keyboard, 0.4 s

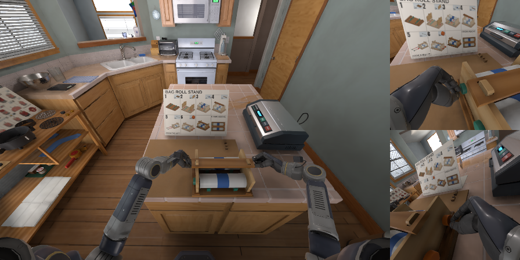R 275 557 375, -88 47 -1, -1 0 100, 0, tips 13 39 125, 17 51 125, 6 43 72, -10 40 63, -22 39 57. L -26 556 371, 61 79 1, 2 0 -100, 0, tips 13 -39 124, 21 -50 124, 5 -50 125, -12 -51 122, -28 -53 110. Base. Head 0 41. Camera 1533, 0 66 75, 100 0 0

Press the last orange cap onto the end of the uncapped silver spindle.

R> d39 r21 s4 z4 thumb 0 -17 1 index -1 17 2 ring 0 0 1 little 0 0 1 L> a45 r12 s6 z35 thumb 0 26 3 index 0 -24 2 middle -1 -26 3 ring -1 -22 3 little -2 -20 2
